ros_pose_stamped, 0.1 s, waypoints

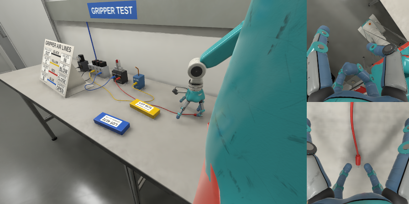R 211 -572 27, -12 -3 -99, -47 -88 9, 110, tips 0 -95 109, 95 0 109, 0 28 123, -28 0 123. L 416 46 599, 0 0 -100, 0 -100 0, 50, tips 0 32 123, 73 0 123, 0 -32 123, 17 0 79. Base. Head -57 35. Camera 123 -74 414, 44 -69 -58, -84 -54 0
right_pose: {position: {x: 0.2111, y: -0.5719, z: 0.0271}, orientation: {x: 0.967, y: -0.245, z: -0.055, w: 0.032}}
right_gripper: {position: 0.1095}
right_thumb: {thumb_x: 0.0000, thumb_y: -0.0947, thumb_z: 0.1087}
right_index: {index_x: 0.0950, index_y: 0.0000, index_z: 0.1091}
right_middle: {middle_x: 0.0000, middle_y: 0.0282, middle_z: 0.1231}
right_ring: {ring_x: -0.0279, ring_y: 0.0000, ring_z: 0.1230}
left_pose: {position: {x: 0.4157, y: 0.0462, z: 0.5992}, orientation: {x: -1.000, y: 0.001, z: 0.001, w: 0.000}}
left_gripper: {position: 0.0499}
left_thumb: {thumb_x: 0.0000, thumb_y: 0.0316, thumb_z: 0.1231}
left_index: {index_x: 0.0728, index_y: 0.0000, index_z: 0.1231}
left_middle: {middle_x: 0.0000, middle_y: -0.0316, middle_z: 0.1233}
left_ring: {ring_x: 0.0171, ring_y: 0.0000, ring_z: 0.0794}
base: {forward: 0.0000, left: 0.0000, turn_left: 0.000}
head: {pan: -0.999, tilt: 0.618}

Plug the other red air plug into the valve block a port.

right_pose: {position: {x: 0.2105, y: -0.5714, z: 0.0172}, orientation: {x: 0.968, y: -0.245, z: -0.054, w: 0.032}}
right_gripper: {position: 0.1096}
right_thumb: {thumb_x: 0.0000, thumb_y: -0.0955, thumb_z: 0.1081}
right_index: {index_x: 0.0950, index_y: 0.0000, index_z: 0.1097}
right_middle: {middle_x: 0.0000, middle_y: 0.0285, middle_z: 0.1232}
right_ring: {ring_x: -0.0280, ring_y: 0.0000, ring_z: 0.1230}
left_pose: {position: {x: 0.4155, y: 0.0462, z: 0.5992}, orientation: {x: -1.000, y: 0.000, z: 0.000, w: 0.000}}
left_gripper: {position: 0.0501}
left_thumb: {thumb_x: 0.0000, thumb_y: 0.0318, thumb_z: 0.1230}
left_middle: {middle_x: 0.0000, middle_y: -0.0313, middle_z: 0.1233}
left_ring: {ring_x: 0.0170, ring_y: 0.0000, ring_z: 0.0794}
base: {forward: -0.0001, left: 0.0000, turn_left: 0.000}
head: {pan: -0.991, tilt: 0.618}
